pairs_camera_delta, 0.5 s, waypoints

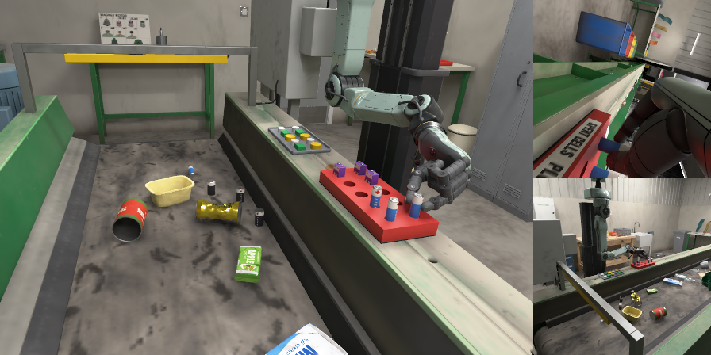R 294 45 735, -69 60 -41, 68 33 -66, 5, tips 20 37 149, 22 68 150, 8 55 75, -14 52 67. Base. Camera 590, 5 -91 -41

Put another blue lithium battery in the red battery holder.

position x=+0 y=+2 z=+1 grip=-5 thumb thumb_x=+0 thumb_y=+6 thumb_z=-2 index index_x=+1 index_y=-6 index_z=-2 middle middle_x=+0 middle_y=+0 middle_z=+0 ring ring_x=+0 ring_y=+0 ring_z=+0 | base forward=+0 left=+0 turn_left=+0.0
